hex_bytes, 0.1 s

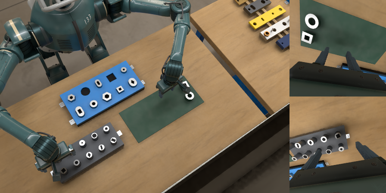R -258 1121 222, 0 100 0, -84 0 -54, 110. L 175 1172 553, 0 100 0, -80 0 -60, 55. Base. Camera 1253, 6 91 41, 100 -6 0

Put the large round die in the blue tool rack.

80080080080080080000087C73780C8007F184B810800800800
